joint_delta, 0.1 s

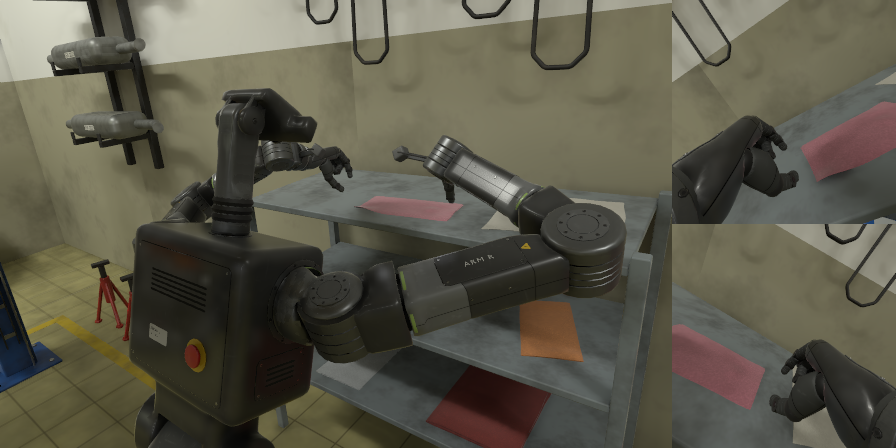R joints 127 53 -86 115 55 -60 70, 623 -147 980, 46 24 -86, 87 8 49, 21, tips 15 21 124, 15 72 125, 7 44 74, -10 40 66, -22 39 59. L joints 106 47 -59 122 44 -85 69, 598 152 980, 49 -16 -85, -87 -6 -49, 21, tips 15 -22 125, 15 -72 126, 6 -44 74, -10 -40 66, -22 -39 59. Torso joints 99. Camera -315 -587 1289, 71 61 -34, 62 -78 -9

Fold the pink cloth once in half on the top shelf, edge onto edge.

R553501523466609456436501t500500500i500500500m500500500r500500500l500500500 L536493558460591454442499t500500500i500500500m500500500r500500500l500500500 T502
